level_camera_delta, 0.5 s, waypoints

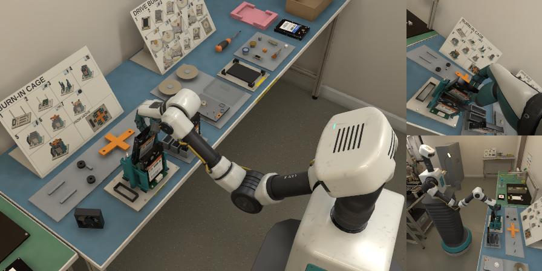R -169 1039 960, -16 98 9, -80 -18 57, 14, tips 15 32 124, 24 62 125, 6 61 125, -10 42 56, -22 42 51. Base. Camera 2154, 1 74 67, 100 -1 0

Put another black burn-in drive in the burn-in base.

R497502493500500491486t503527489i498487496m499486494r500500500l500500500 B500500500
